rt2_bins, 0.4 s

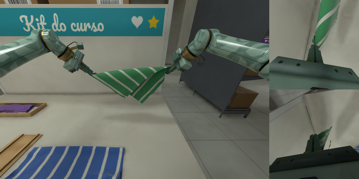R 767 -193 1082, 52 42 -74, -82 0 -57, 2. L 763 258 1080, 52 -42 -75, -82 0 -57, 2. Base. Head 0 26. Camera 246 0 1220, 90 0 -44, 0 -100 0

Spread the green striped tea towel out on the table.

0 129 129 120 128 129 128 253 130 128 121 129 129 128 254 128 128 128 128 128
